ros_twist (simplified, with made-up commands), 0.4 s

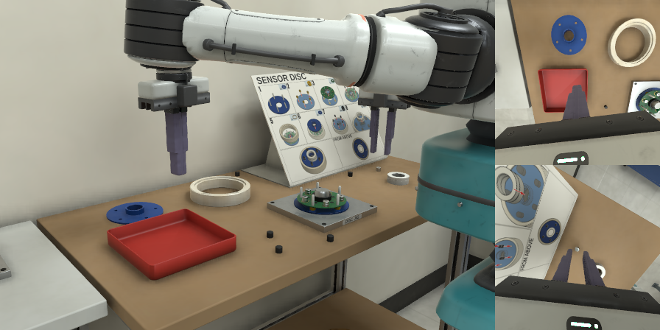R 493 -316 903, 0 0 -100, -95 -30 0, 27. L 498 320 973, 0 0 -100, 13 -99 0, 0. Base. Camera -253 765 1236, 74 -61 -29, -63 -77 0

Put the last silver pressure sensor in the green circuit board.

right_twist: {linear: {x: 0.002, y: 0.000, z: -0.035}, angular: {x: 0.00, y: 0.00, z: 0.00}}
right_gripper: {position: 0.027}
left_twist: {linear: {x: 0.000, y: 0.000, z: 0.000}, angular: {x: 0.00, y: 0.00, z: 0.00}}
left_gripper: {position: 0.000}
cmd_vel: {linear: {x: 0.000, y: 0.000}, angular: {z: 0.000}}
